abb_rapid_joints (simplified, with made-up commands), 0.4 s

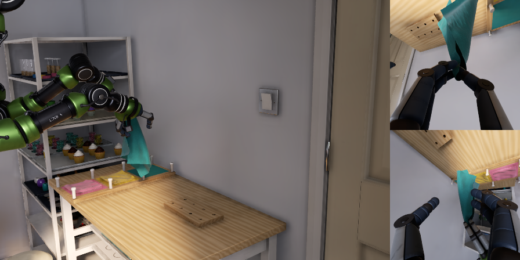R joints -2 -22 131 1 -41 -132, 489 -142 1111, 53 50 -68, -81 54 -23, 60, tips 0 -39 145, 12 38 146, -12 38 146. L joints -34 2 123 -48 -88 -83, 541 33 1157, 61 -24 -75, 45 89 7, 0, tips 0 5 146, 12 -3 147, -12 -6 148. Torso joints 791. Base. Camera -136 -1302 1383, 59 78 -21, 80 -61 -3
T_ROB_R: MoveAbsJ [-1.6,-21.8,131.1,0.6,-41.3,-132.4], v10, fine, tool0;
T_ROB_R: g_MoveTo 59.8;
T_ROB_R: Set_thumb [0.0,-39.1,145.4];
T_ROB_R: Set_index [11.5,37.6,146.4];
T_ROB_R: Set_middle [-11.5,37.9,146.5];
T_ROB_L: MoveAbsJ [-34.1,1.5,122.8,-48.1,-87.8,-83.2], v10, fine, tool0;
T_ROB_L: g_MoveTo 0.0;
T_ROB_L: Set_thumb [0.0,5.4,146.0];
T_ROB_L: Set_index [11.5,-3.5,146.8];
T_ROB_L: Set_middle [-11.5,-5.6,148.0];
Set_torso [790.8];
Set_base [0.0,0.0,0.0];

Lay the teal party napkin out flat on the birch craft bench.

T_ROB_R: MoveAbsJ [-7.9,-29.4,127.0,-20.5,-25.8,-102.4], v300, fine, tool0;
T_ROB_R: g_MoveTo 60.1;
T_ROB_R: Set_thumb [0.0,-38.7,145.4];
T_ROB_R: Set_index [11.5,38.4,146.4];
T_ROB_R: Set_middle [-11.5,38.5,146.5];
T_ROB_L: MoveAbsJ [-33.2,3.2,123.3,-46.7,-86.7,-93.8], v20, fine, tool0;
T_ROB_L: Set_thumb [0.0,-7.1,140.3];
T_ROB_L: Set_index [11.5,6.4,142.4];
T_ROB_L: Set_middle [-11.5,6.2,143.1];
